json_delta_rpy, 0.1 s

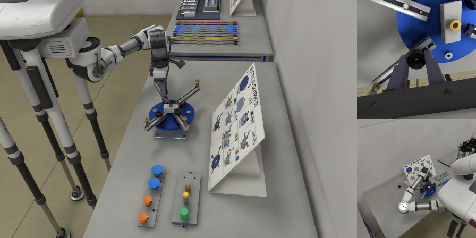R 544 -54 147, 1 -1 -100, -8 -100 0, 27. Base. Camera 661 -1060 820, -5 77 -63, 100 2 -5

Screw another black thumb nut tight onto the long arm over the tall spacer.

{"arm": {"position": {"x": 0.0, "y": 0.4, "z": 0.0}, "rotation": {"roll": 0.2, "pitch": 0.0, "yaw": -1.0}, "grip": 0.00}}
